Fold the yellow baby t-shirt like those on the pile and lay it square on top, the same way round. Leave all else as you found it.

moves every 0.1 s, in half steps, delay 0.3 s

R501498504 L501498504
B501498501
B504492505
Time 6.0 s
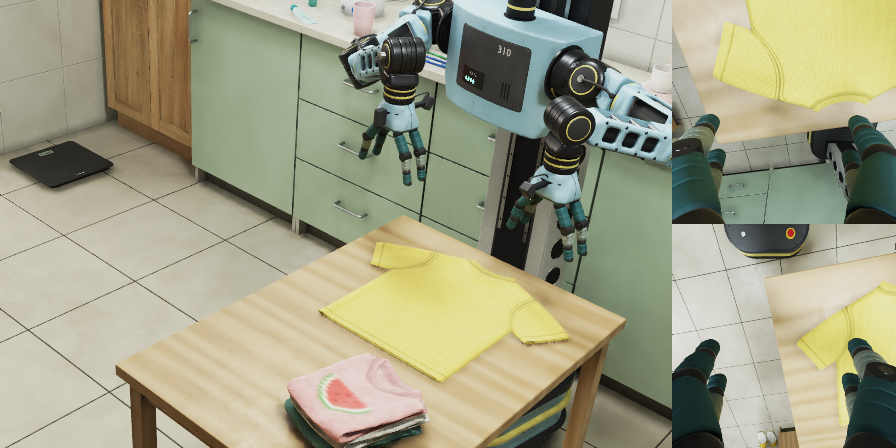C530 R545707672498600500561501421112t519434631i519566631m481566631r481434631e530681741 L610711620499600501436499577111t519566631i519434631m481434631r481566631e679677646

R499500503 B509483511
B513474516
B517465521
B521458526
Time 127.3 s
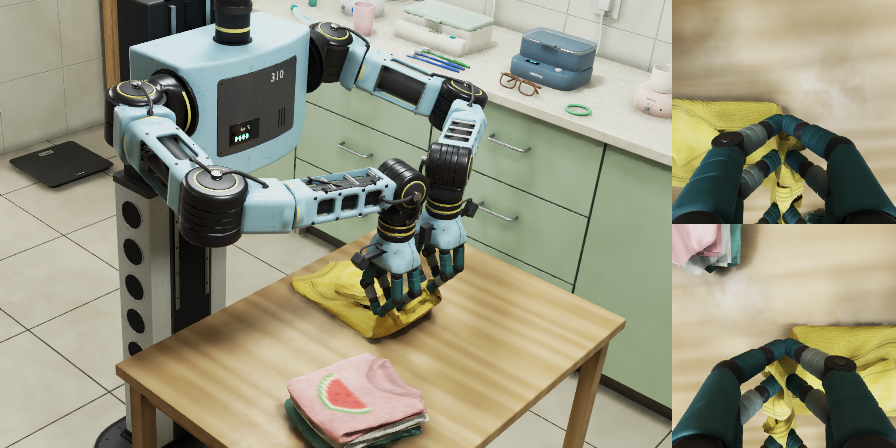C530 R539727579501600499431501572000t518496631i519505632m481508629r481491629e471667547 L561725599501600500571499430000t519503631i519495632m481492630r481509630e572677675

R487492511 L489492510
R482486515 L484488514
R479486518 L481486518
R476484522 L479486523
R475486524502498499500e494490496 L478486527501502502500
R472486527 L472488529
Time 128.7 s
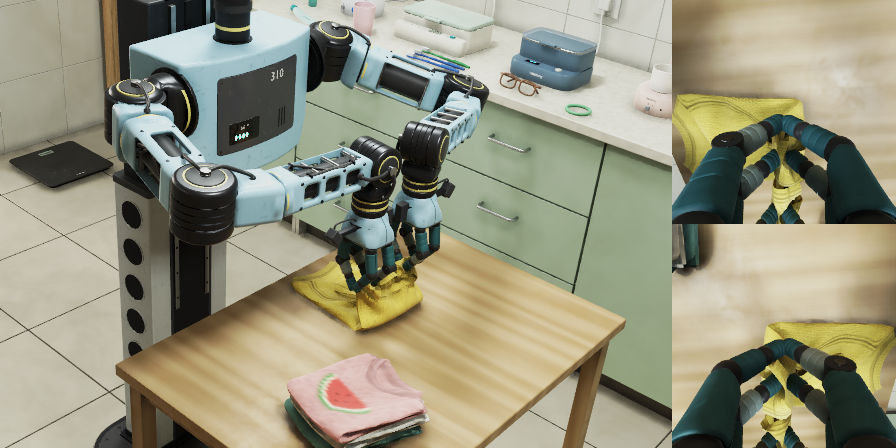C530 R527723592502600500430502572000t518496631i519505632m481508629r481491629e467665544 L549721611501600499571499429000t519503631i519495632m481492630r481509630e574677683

R462520535 L462518537
R466522534 L464522535
R467522531 L466522534
R468524529e503508503 L469524533
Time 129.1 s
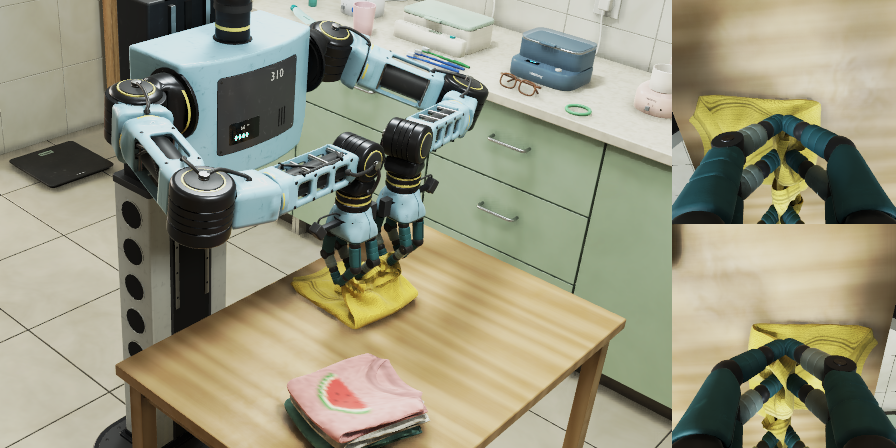C530 R520725598502600500430501572000t518496631i519505632m481508629r481491629e467667544 L543724618501600499571499429000t519503631i519495632m481492630r481509630e574679687

R469524526 L471524532
R471522526 L474524529
R475522524 L477520523
R478520521 L480518520
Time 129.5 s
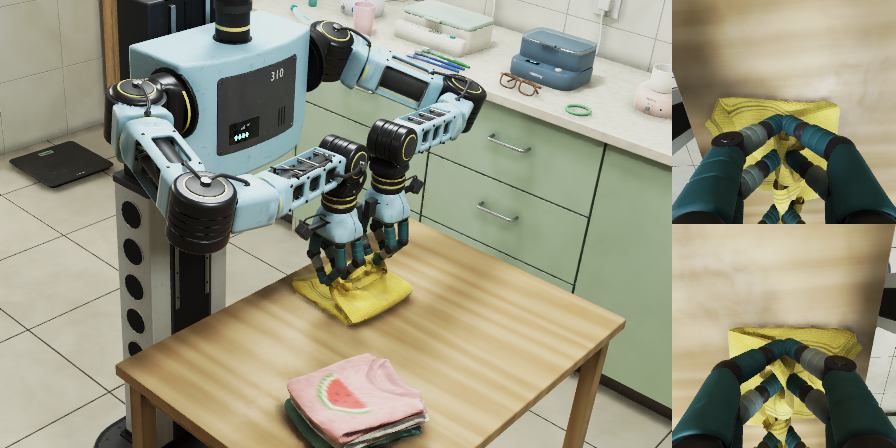C530 R515729602502600500430501572000t518496631i519505632m481508629r481491629e467669544 L538728623501600500571499429000t519503631i519495632m481492630r481509630e573681690

R483518517 L482516520
R486516514 L485516516
R489514510 L487514516
R492510507
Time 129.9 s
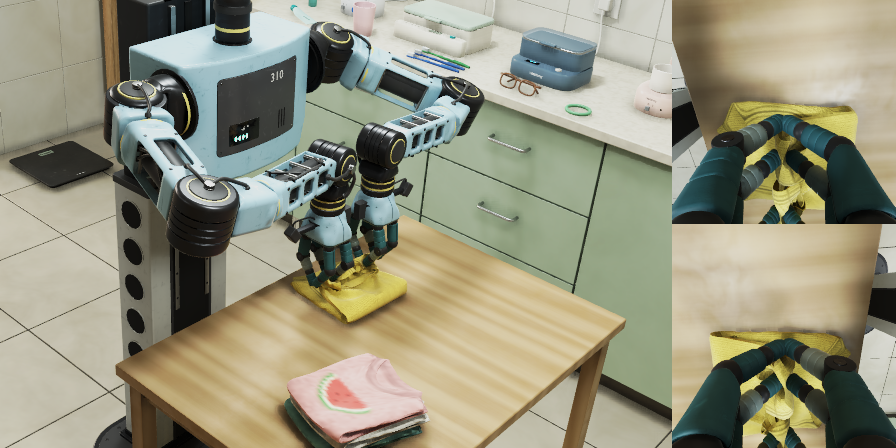C530 R511733607502600500430501572000t518496631i519505632m481508629r481491629e467671545 L534732627501600500571499429000t519503631i519495632m481492630r481509630e573683692

hold
hold
L498500501
hold
